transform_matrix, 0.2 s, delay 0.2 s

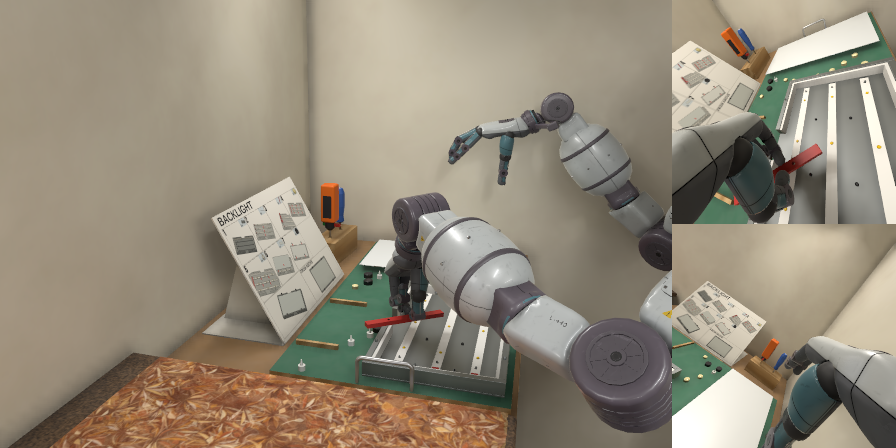R 585 -482 275, 38 3 -93, 92 8 38, 119, tips 21 -14 152, 30 130 154, 6 130 155. L 658 59 63, -10 13 -99, -60 79 17, 2, tips 24 -42 133, 27 -74 135, 9 -55 78. Base. Camera 444 1195 599, 30 -91 -28, -95 -31 -1
right matrix: -0.088 0.922 0.377 0.585 0.996 0.082 0.032 -0.482 -0.002 0.378 -0.926 0.275; gripper: 0.119; thumb: 0.021 -0.014 0.152; index: 0.030 0.130 0.154; middle: 0.006 0.130 0.155
left matrix: -0.797 -0.596 -0.101 0.658 -0.605 0.786 0.132 0.059 0.000 0.166 -0.986 0.063; gripper: 0.002; thumb: 0.024 -0.042 0.133; index: 0.027 -0.074 0.135; middle: 0.009 -0.055 0.078
base: 0.000 0.000 0.000

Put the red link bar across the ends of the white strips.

right matrix: -0.087 0.923 0.376 0.585 0.996 0.082 0.030 -0.482 -0.003 0.377 -0.926 0.274; thumb: 0.021 -0.013 0.152
left matrix: -0.941 -0.332 -0.060 0.623 -0.337 0.931 0.142 0.111 0.009 0.154 -0.988 0.062; gripper: 0.000; thumb: 0.025 -0.047 0.131; index: 0.028 -0.069 0.133; middle: 0.009 -0.055 0.079
